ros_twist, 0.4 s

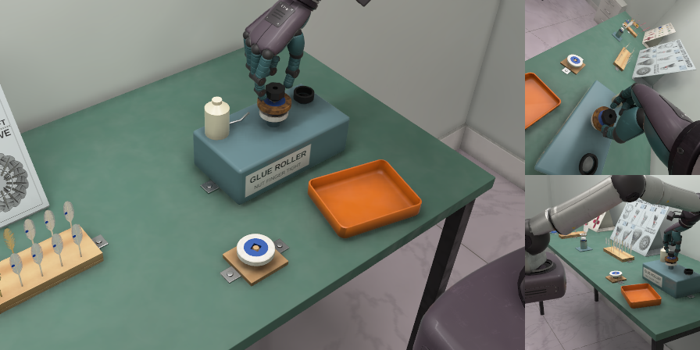R 612 62 149, -1 -1 -100, -17 99 -1, 24, tips 15 20 124, 15 74 126, 6 43 74, -10 40 66, -22 39 59. Camera -166 581 791, 63 -41 -66, -51 -86 4

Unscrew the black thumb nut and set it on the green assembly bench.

twist: {linear: {x: 0.001, y: 0.001, z: 0.000}, angular: {x: -0.01, y: 0.00, z: -1.03}}
gripper: {position: 0.024}
thumb: {thumb_x: 0.000, thumb_y: 0.000, thumb_z: 0.000}
index: {index_x: 0.000, index_y: 0.000, index_z: 0.000}
middle: {middle_x: 0.000, middle_y: 0.000, middle_z: 0.000}
ring: {ring_x: 0.000, ring_y: 0.000, ring_z: 0.000}
little: {little_x: 0.000, little_y: 0.000, little_z: 0.000}
